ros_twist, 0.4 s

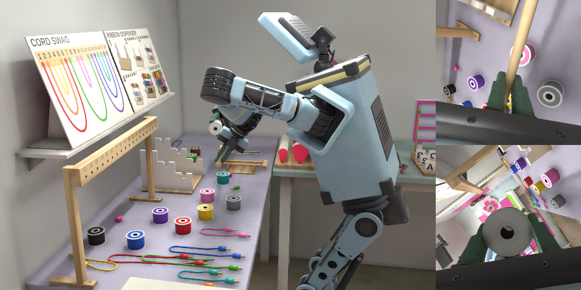R 536 -13 233, -10 97 -22, -34 -24 -91, 57. L 409 215 169, 49 23 -84, -77 -34 -54, 11. Base. Camera -261 1578 685, 42 -86 -29, -90 -44 -2

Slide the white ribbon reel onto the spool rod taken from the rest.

right_twist: {linear: {x: 0.000, y: 0.000, z: 0.000}, angular: {x: 0.00, y: 0.00, z: 0.00}}
right_gripper: {position: 0.047}
left_twist: {linear: {x: -0.119, y: -0.106, z: -0.166}, angular: {x: -0.14, y: 0.71, z: -0.16}}
left_gripper: {position: 0.000}
cmd_vel: {linear: {x: 0.000, y: 0.000}, angular: {z: 0.000}}
